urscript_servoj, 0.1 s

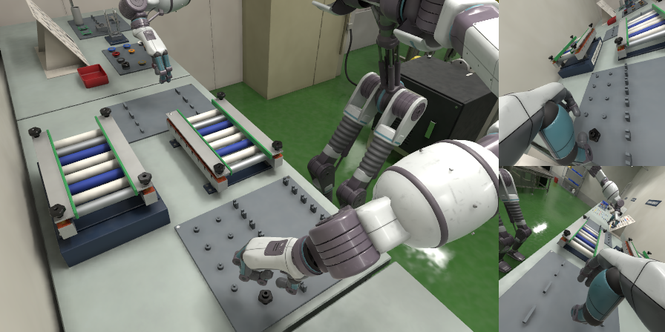R joints 99 68 -82 86 121 -76 -79, 671 -429 126, 0 0 -100, 0 100 0, 52, tips 21 22 153, 34 94 155, 9 94 154. L joints 110 61 -105 72 129 -49 -60, 800 468 73, 2 -3 -100, -61 79 -3, 22, tips 24 -28 133, 25 -88 135, 9 -54 92. Torso joints 483. Base. Camera 1034 774 723, -40 -64 -66, -85 53 0
servoj([1.7281, 1.1945, -1.4284, 1.5045, 2.1203, -1.3235, -1.3736]) # right
rq_move(144) # right
set_thumb([0.021, 0.022, 0.153]) # right
set_index([0.034, 0.094, 0.155]) # right
set_middle([0.009, 0.094, 0.154]) # right
servoj([1.9245, 1.0704, -1.8282, 1.2486, 2.2505, -0.8525, -1.0447]) # left
rq_move(207) # left
set_thumb([0.024, -0.028, 0.133]) # left
set_index([0.025, -0.088, 0.135]) # left
set_middle([0.009, -0.054, 0.092]) # left
set_torso([0.483])
set_base([0.000, 0.000, 0.0000])

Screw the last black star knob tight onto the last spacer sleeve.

servoj([1.7265, 1.1948, -1.4290, 1.5045, 2.1208, -1.3228, -1.3743]) # right
set_index([0.034, 0.093, 0.155]) # right
set_middle([0.009, 0.093, 0.154]) # right
servoj([1.8753, 1.0561, -1.8273, 1.2284, 2.2688, -0.8154, -1.0845]) # left
set_thumb([0.024, -0.029, 0.133]) # left
set_middle([0.009, -0.054, 0.093]) # left
set_base([0.000, 0.000, 0.0001])
